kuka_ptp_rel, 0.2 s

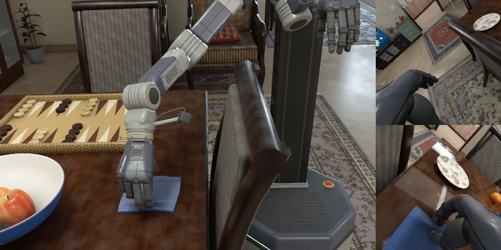R joints 46 59 -49 34 55 -48 -24, 641 -489 762, 0 0 -100, 100 -6 0, 15, tips 15 32 124, 24 61 125, 6 61 125, -10 40 66, -21 39 60. L joints -84 72 48 100 -73 -96 -2, 424 -61 1057, 0 0 -100, -100 0 0, 96, tips 15 12 123, 21 -106 124, 4 -106 125, -13 -107 122, -28 -104 102. Torso joints 536. Camera 1323 -343 1316, -88 -6 -47, -4 100 -5

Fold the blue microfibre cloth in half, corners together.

R: GRIP(6.2)
R: SET_thumb({thumb_x 0.0, thumb_y 1.6, thumb_z 0.0})
R: SET_index({index_x 0.0, index_y -3.1, index_z 0.1})
R: SET_middle({middle_x 0.0, middle_y -3.1, middle_z 0.0})
